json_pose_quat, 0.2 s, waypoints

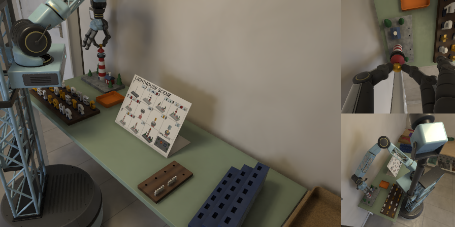R 362 597 283, 0 0 -100, -93 -37 0, 19, tips 0 -25 175, 30 104 172, 0 18 178, -30 102 173. Base. Camera 331 -1312 951, 24 81 -54, 97 -24 8
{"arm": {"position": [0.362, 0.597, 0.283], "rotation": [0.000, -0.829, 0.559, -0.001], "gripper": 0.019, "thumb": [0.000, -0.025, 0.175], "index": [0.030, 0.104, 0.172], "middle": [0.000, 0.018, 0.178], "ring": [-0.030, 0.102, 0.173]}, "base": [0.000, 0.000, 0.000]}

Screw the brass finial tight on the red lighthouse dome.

{"arm": {"rotation": [0.001, -0.696, 0.718, 0.000], "gripper": 0.005, "thumb": [0.000, -0.016, 0.173], "index": [0.030, 0.100, 0.174], "middle": [0.000, 0.006, 0.173], "ring": [-0.030, 0.095, 0.176]}}
